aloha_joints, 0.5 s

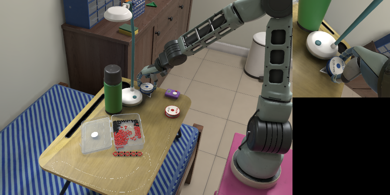R joints -107 -22 -113 127 -64 13 45, 785 -177 301, 0 0 -100, 100 0 0, 54, tips 13 7 104, 20 74 105, 5 74 105, -8 35 47, -19 35 42. Camera 393 856 1109, 28 -73 -62, -92 -39 5
[-1.870, -0.391, -1.972, 2.225, -1.122, 0.230, 0.788, 0.67, 0.013, 0.007, 0.104, 0.020, 0.074, 0.105, 0.005, 0.074, 0.105, -0.008, 0.035, 0.047, -0.019, 0.035, 0.042]

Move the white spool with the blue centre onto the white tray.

[-1.907, -0.387, -2.022, 2.230, -1.156, 0.206, 0.819, 0.49, 0.015, 0.041, 0.097, 0.018, 0.051, 0.102, 0.005, 0.060, 0.103, -0.008, 0.036, 0.047, -0.018, 0.035, 0.042]
